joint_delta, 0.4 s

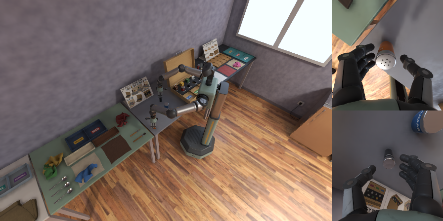R joints 103 3 -123 59 -68 28 43, 653 -66 128, 0 0 -100, -26 97 0, 55, tips 0 -37 145, 23 36 147, 0 36 147, -23 36 147. L joints 104 50 -126 86 -65 11 -130, 562 395 68, 0 0 -100, 25 -97 0, 60, tips 0 40 145, 23 -38 147, 0 -38 147, -23 -38 147. Torso joints 734. Base. Camera 40 1375 1618, 23 -61 -76, -94 -34 -1

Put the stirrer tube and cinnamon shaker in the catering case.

R501503501504500498501501t500500500i500500500m500500500r500500500 L501500501504499499503501t500501500i500500500m500500500r500500500 B500500500
